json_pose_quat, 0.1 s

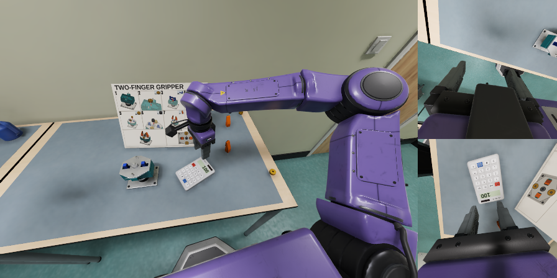R 431 -75 949, 0 1 -100, 95 30 0, 42. L 399 481 1074, 0 0 -100, 0 -100 0, 94. Base. Head -15 48. Camera 127 -20 1355, 65 -17 -74, -26 -97 0
{"right": {"position": [0.431, -0.075, 0.949], "rotation": [0.002, -0.592, -0.806, -0.003], "gripper": 0.042}, "left": {"position": [0.399, 0.481, 1.074], "rotation": [0.001, 1.000, 0.000, 0.000], "gripper": 0.094}, "base": [0.000, 0.000, 0.000], "head": [-0.262, 0.838]}

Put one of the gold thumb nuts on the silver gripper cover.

{"right": {"position": [0.416, -0.128, 0.944], "rotation": [0.000, -0.556, -0.831, 0.002]}, "left": {"rotation": [0.000, 1.000, 0.000, 0.000]}}
